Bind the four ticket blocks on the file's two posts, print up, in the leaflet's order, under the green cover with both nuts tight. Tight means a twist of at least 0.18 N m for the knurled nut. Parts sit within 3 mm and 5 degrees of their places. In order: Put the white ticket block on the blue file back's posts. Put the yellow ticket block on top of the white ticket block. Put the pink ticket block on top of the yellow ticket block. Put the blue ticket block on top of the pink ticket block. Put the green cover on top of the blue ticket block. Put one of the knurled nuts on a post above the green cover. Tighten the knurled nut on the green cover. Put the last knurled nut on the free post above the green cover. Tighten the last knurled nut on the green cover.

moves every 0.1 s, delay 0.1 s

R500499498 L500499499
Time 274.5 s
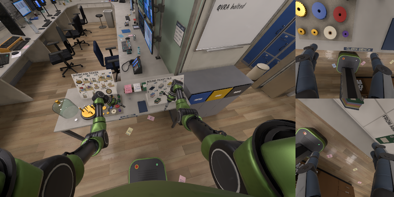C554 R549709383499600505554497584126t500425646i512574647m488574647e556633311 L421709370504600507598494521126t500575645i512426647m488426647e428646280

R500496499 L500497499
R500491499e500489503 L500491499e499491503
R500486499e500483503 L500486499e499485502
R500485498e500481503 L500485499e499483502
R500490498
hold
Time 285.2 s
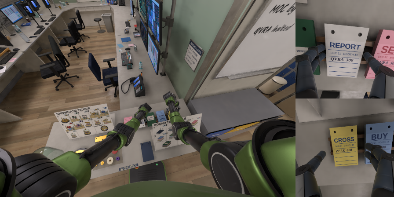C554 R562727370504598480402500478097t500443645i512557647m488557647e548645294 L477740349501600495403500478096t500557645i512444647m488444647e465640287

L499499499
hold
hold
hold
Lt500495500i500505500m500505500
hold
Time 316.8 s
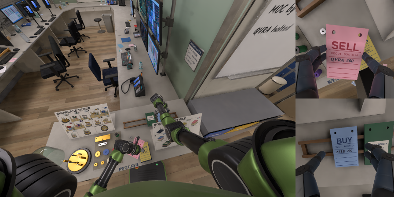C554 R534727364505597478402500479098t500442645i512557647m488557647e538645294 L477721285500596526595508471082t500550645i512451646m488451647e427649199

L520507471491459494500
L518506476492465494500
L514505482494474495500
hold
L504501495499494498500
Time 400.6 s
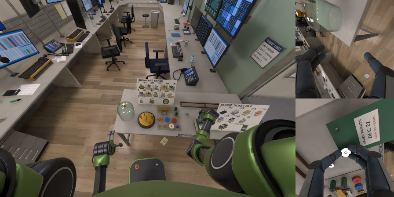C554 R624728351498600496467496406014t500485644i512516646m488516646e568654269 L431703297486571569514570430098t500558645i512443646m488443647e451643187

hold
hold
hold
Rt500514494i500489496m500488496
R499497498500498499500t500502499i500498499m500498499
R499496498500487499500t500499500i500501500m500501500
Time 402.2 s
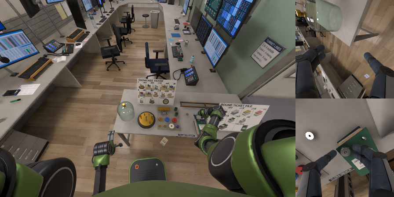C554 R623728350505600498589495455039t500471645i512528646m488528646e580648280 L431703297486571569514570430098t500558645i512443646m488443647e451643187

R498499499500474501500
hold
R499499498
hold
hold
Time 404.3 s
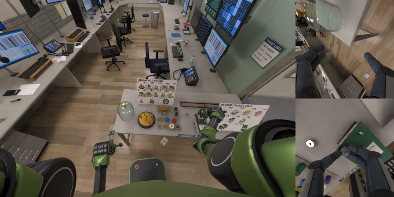C554 R623728350503600496568495427014t500485644i512517646m488515646e578650277 L431703297486571569514570430098t500558645i512443646m488443647e451643186

R499499499501538499500
R499499499501538499500
R499499499501536500500
R500498499501527500500i500476489m500483492
Ri500475488m500487494
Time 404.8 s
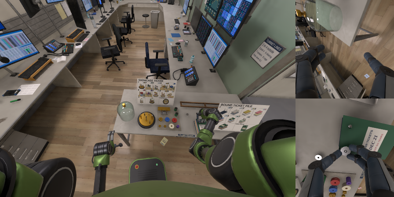C554 R623728350501600495518495402012t500485644i512518647m488511644e572653271 L431703297486571569514570430098t500558645i512443646m488443647e451643187

Ri500473488m500490496
Ri500472487m500494498
Ri500471486m500500501
hold
Rt500513494i500484494
R501496499t500499500i500499500m500500499
R502495499500493500500t500498500i500501500m500502500
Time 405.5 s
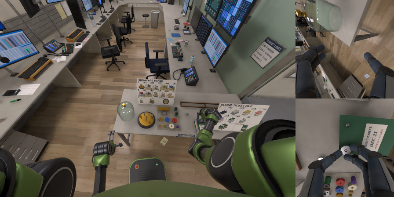C554 R623728351501600495510495401009t500486644i512520647m488504641e571653271 L431703297486571569514570430098t500558645i512443646m488443647e451643187

R503495499500479500500t500498500i500502500m500503500
R503497499500466500500t500498500i500503500m500505501
R503499499500458500500t500492500i500507499m500515503
R503500500500462500500t500489501m500523505
R503500500501475500500t500491501i500504500m500528506
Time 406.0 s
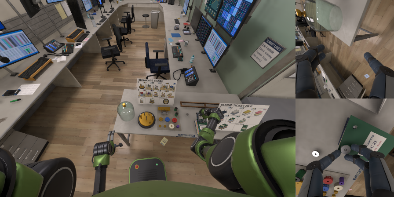C554 R624727351502600495544494410020t500479644i512525647m488508641e575652274 L431704297486571569514570430098t500558645i512443646m488443647e452643187

Ri500501500m500519504
Rm500506501
Rm500498501
Rm500497500
hold
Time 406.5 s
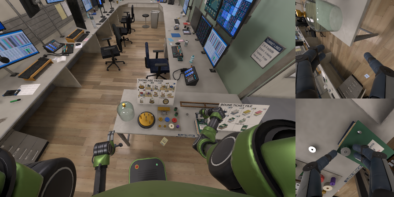C554 R625728351503600496558495418039t500472645i512528647m488529647e577650276 L431703297486571569514570430098t500558645i512443646m488443647e451643187

hold
R498500499t500507501i500491500m500491500
Rt500511500i500488500m500488500
Rt500512500i500488500m500488500
R498499499500501500500t500503500i500498500m500499500
R498500499500503500500t500505497i500494497m500497498
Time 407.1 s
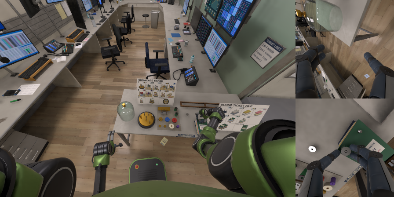C554 R625728351503600496558495418020t500481645i512520647m488518647e577650276 L431703297486571569514570430098t500558645i512443646m488443647e451643187

R498500499500506500500t500514493i500486494m500490495
R499500500500515500500t500522488i500480491m500482492
R499499500500525500500t500523488i500478491m500483493
R499499500500532500500t500523488i500478491m500483493
R499498500500533500500t500522489
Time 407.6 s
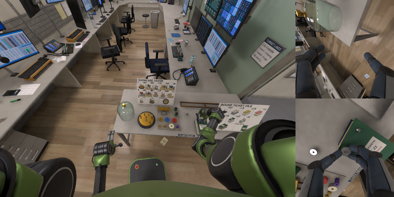C554 R624728351502600495546495411014t500485643i512518646m488515645e575651275 L431703297486571569513570430098t500558645i512443646m488443647e451643187

R499498499500524500500
R500498500501514500500i500476490m500487495
Rm500491496
hold
hold
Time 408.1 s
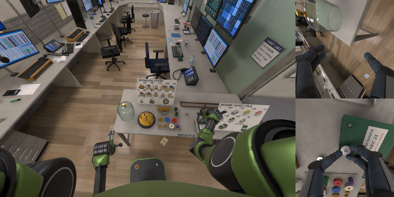C554 R625728351501600495517495402011t500486643i512519646m488510643e573653272 L431703297486571569514570430098t500558645i512443646m488443647e451643187

hold
hold
R499498498
hold
R500498498i500475489
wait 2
R499498499500507500500
R500498499500514500500
R500498499500520500500
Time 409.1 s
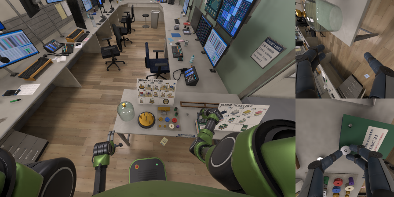C554 R625728351501600495517495402011t500486643i512519646m488510643e573653272 L431703297486571569514570430098t500558645i512443646m488443647e451643187

R500497499500520499500i500474488m500495498
R499498499500515499500m500499500
Rm500502502
R498498498
hold
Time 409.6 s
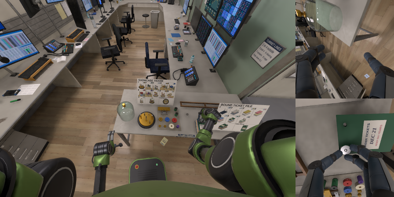C554 R625728351500600495494495400009t500486643i512520646m488505642e570653271 L431703297486571569513570430098t500558645i512443646m488443647e451643187

Ri500472487
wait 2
R497498498500499500500
R494498497500496500500
R492498497500492500500
R490498497501490501500
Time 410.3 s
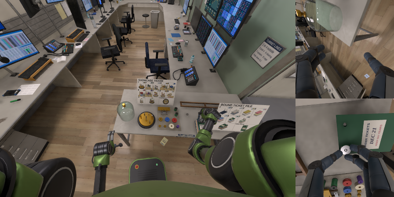C554 R624728351500600495496495400009t500487643i512520646m488506642e570653270 L431703297486571569513570430098t500558645i512443646m488443647e451643186

R489498497501488501500
R490498497500489500500
R492497498500491500500
R493497498500494500500i500471486m500502501
hold
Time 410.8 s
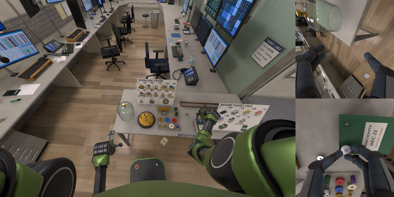C554 R621728350501600495511495401008t500487642i512520646m488505642e569654270 L431703297486571569513570430098t500558645i512443646m488443647e451643187

hold
R499498499
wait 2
Rt500515493i500477490
Rt500505498i500492497m500501500
R499497499t500499500i500501500
Rt500498500i500502500m500502500
Rt500497500i500502500m500504500
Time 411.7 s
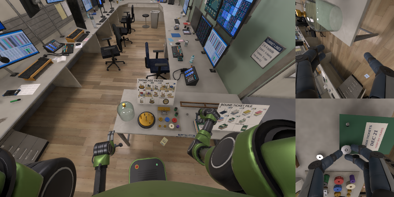C554 R621728350501600495513495401010t500486643i512522647m488506642e569654270 L431703297486571569514570430098t500558645i512443646m488443647e451643187

Rt500496500i500503500m500505501
Rt500489501i500508499m500519503
Rt500489502i500507500m500518504
Rt500491502i500503500m500515503
Rt500495501i500499500
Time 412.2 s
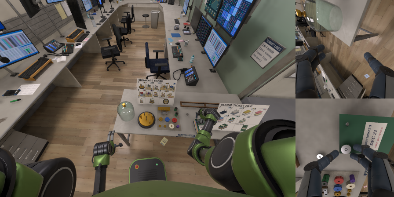C554 R621728350501600495513495401034t500475644i512530646m488523645e569654270 L431703297486571569514570430098t500558645i512443646m488443647e451643187

Rt500497501m500503501
hold
R499497499m500501500
R499490500501497500500m500501500
R499483500501492499500
R497482502502478496500
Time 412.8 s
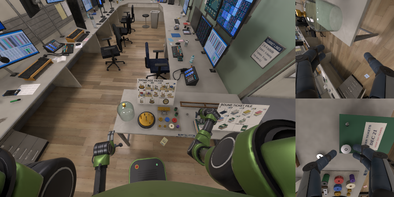C554 R620727350501600495513495401039t500471645i512529646m488527646e569654269 L431703297486571569514570430098t500558645i512443646m488443647e451643187

R495485504503463494500
R493490506503450492500
R493494508503444491500
R493497509503442491500
R494499509502441490500
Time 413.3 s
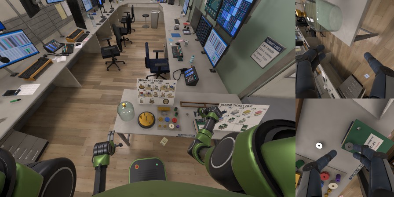C554 R619722352511599501559495420040t500471645i512529646m488528646e570653271 L431703297486571569514570430098t500558645i512443646m488443647e451643187

R494500508502441490500
R494501508501441489500
R493503508499442488500
R493503508498442487500
R493504508497442487500
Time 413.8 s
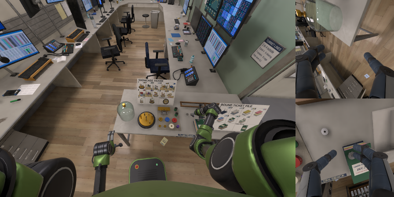C554 R617722356519597516598483490040t500471645i512529646m488528646e573651277 L431703297486571569514570430098t500558645i512443646m488443647e451643187

R494503508496442487500
R494503508495442487500
R494503508494443487500
R493504508494443487500
R494504508493443487500
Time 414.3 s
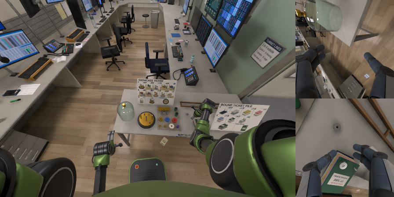C554 R615724360519594527569468564040t500471645i512529646m488528646e573648283 L431703297486571569514570430098t500558645i512443646m488443647e451643187

R494504509492442488500
R494503509491442488500
R494504508491442488500
R494504508491442489500
R495504508491442490500
